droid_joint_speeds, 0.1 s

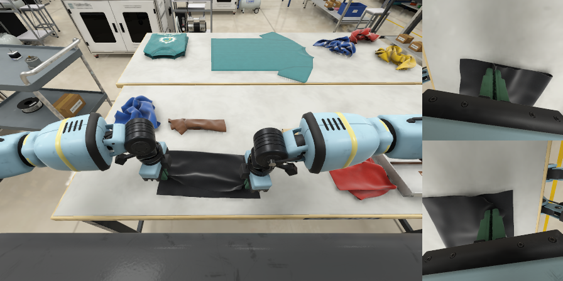R joints 105 36 -109 118 -105 70 171, 383 -123 840, 0 6 -100, -100 -7 0, 3. L joints 92 42 -93 113 72 -79 -21, 415 162 839, -1 -5 -100, 100 -7 0, 3. Torso joints 451. Base. Head 0 52. Camera 162 0 1358, 62 0 -79, 0 -100 0

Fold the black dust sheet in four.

[0.01, 0.01, 0.00, 0.00, 0.00, -0.01, -0.01, 0.95, 0.00, -0.01, 0.00, 0.00, 0.00, -0.01, 0.01, 0.95, -0.001, 0.000, 0.000, 0.00, 0.00, 0.00]
